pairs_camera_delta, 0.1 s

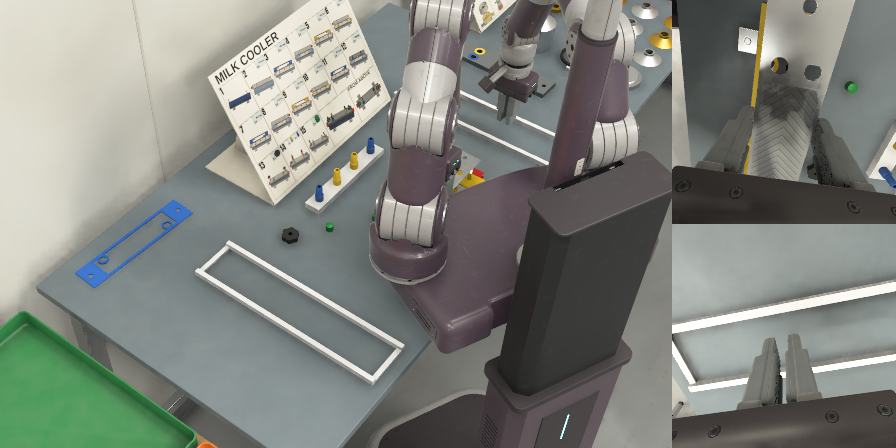R 369 -235 2108, 0 68 73, -79 -45 41, 11. L 177 -61 1867, -2 68 74, -80 -45 40, 58. Base. Camera 1445, 0 -68 -73

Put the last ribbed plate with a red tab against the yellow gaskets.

R: position x=+0 y=+0 z=+0 rotation rx=+0.1 ry=+0.0 rz=+0.0 | L: position x=+17 y=-1 z=+2 rotation rx=+0.0 ry=+0.5 rz=-0.5 grip=-9 | base forward=+0 left=+0 turn_left=+0.0
